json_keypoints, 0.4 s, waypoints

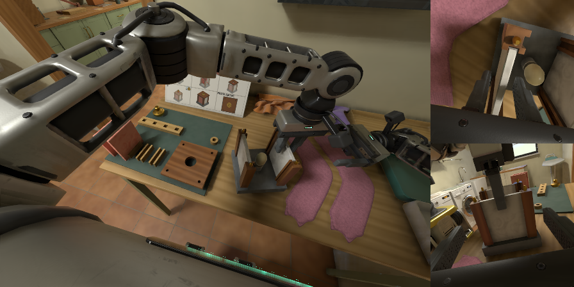R 437 -236 142, -28 96 -1, 96 28 0, 110. L 399 -119 139, 0 0 -100, -29 96 0, 32. Base. Head 14 52. Camera 113 18 470, 60 15 -79, 24 -97 0
{"right": {"points": [471.4, -351.4, 143.2, 375.1, -254.8, 142.3, 499.7, -217.9, 142.3]}, "left": {"points": [399.4, -118.8, 258.7, 391.7, -94.6, 138.6, 406.9, -144.0, 138.8]}, "base": [0.0, 0.0, 0.000], "head": [0.245, 0.906]}

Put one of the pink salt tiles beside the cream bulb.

{"right": {"points": [470.9, -350.9, 144.4, 374.5, -254.4, 142.9, 499.1, -217.4, 142.4]}, "left": {"points": [399.5, -119.5, 298.7, 391.9, -94.5, 178.7, 406.7, -144.0, 178.6]}, "base": [-0.5, 0.0, 0.000]}
